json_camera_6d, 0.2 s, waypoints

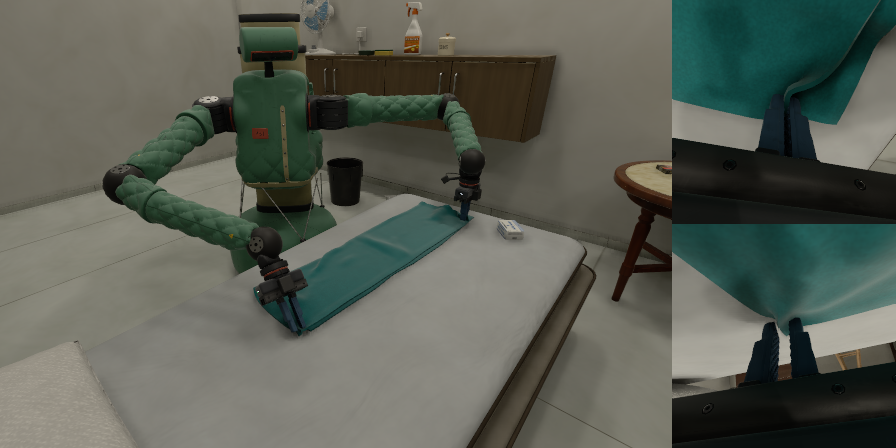R -91 237 872, 40 90 -17, 82 -27 51, 12. L 474 -28 1377, 2 90 44, 67 -33 66, 3. Camera 614, -2 -90 -44
{"right": {"position": [-0.091, 0.237, 0.872], "rotation": [-0.409, 0.345, 0.845, 0.819, -0.269, 0.506], "gripper": 0.012}, "left": {"position": [0.474, -0.028, 1.377], "rotation": [-0.738, -0.281, 0.614, 0.675, -0.334, 0.658], "gripper": 0.003}}

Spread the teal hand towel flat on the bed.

{"right": {"position": [-0.092, 0.239, 0.873], "rotation": [-0.404, 0.343, 0.848, 0.824, -0.266, 0.500], "gripper": 0.009}, "left": {"position": [0.474, -0.028, 1.377], "rotation": [-0.738, -0.281, 0.613, 0.674, -0.335, 0.658], "gripper": 0.001}}
